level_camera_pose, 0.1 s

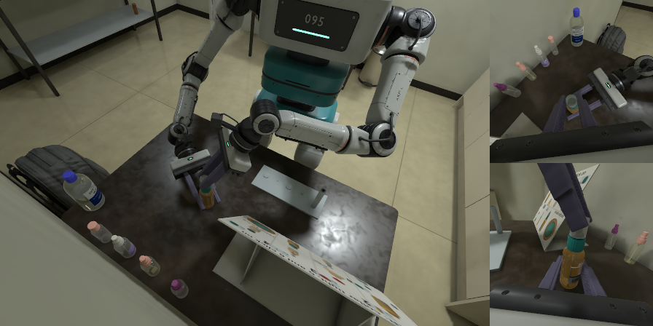R -70 659 343, 48 31 -82, -87 0 -50, 41. L -80 552 360, -56 82 -11, -20 0 98, 26. Base. Camera 695, 5 79 61, 100 -6 0
R483665336548531418413500450041 L480638340444582489480500598026 B500500500

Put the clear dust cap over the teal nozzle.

R483665336548531418413500450035 L480640340444582489480500598022
